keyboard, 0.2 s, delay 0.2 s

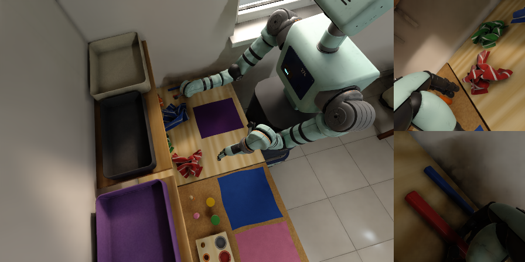R -138 957 682, 0 100 0, -25 0 97, 5, tips 15 26 91, 15 50 92, 5 36 62. L 95 772 216, 0 100 0, 97 0 26, 81, tips 13 10 103, 18 -89 104, 3 -90 105. Base. Camera 955, -6 92 40, 100 7 0

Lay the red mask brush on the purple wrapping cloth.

R> r5 x5 thumb 0 4 -2 index 1 -3 -2 middle 0 0 -3
